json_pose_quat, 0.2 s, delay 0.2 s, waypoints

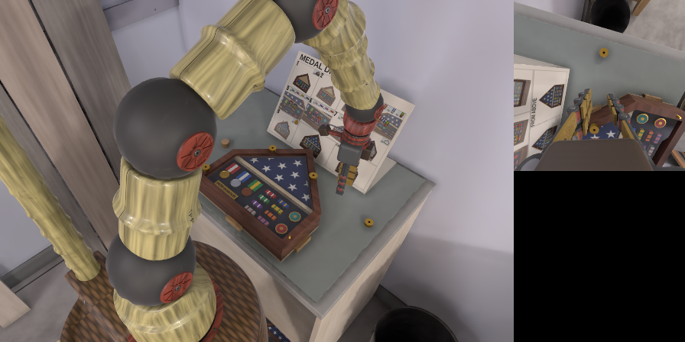R 593 -39 127, 1 0 -100, -97 -23 -1, 33. Base. Camera -62 -291 909, 51 44 -74, 65 -76 0
{"arm": {"position": [0.593, -0.039, 0.127], "rotation": [0.004, -0.785, 0.619, -0.003], "gripper": 0.033}, "base": [0.000, 0.000, 0.000]}

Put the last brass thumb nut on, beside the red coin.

{"arm": {"position": [0.598, -0.133, 0.087], "rotation": [0.000, -0.984, 0.178, -0.003]}, "base": [0.000, 0.000, -0.001]}
